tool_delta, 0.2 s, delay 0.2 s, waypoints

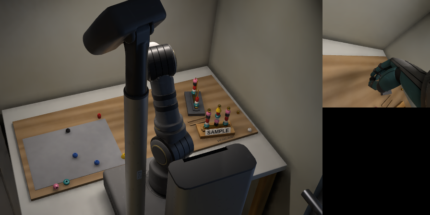R 32 1037 1257, -1 100 0, 55 1 84, 10, tips 13 29 104, 20 51 105, 6 52 105. Base. Camera 1160, 3 67 74, 100 -5 0

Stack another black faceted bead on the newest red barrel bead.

R401572466499500542490t501511497i499495499m500495498 B500500500
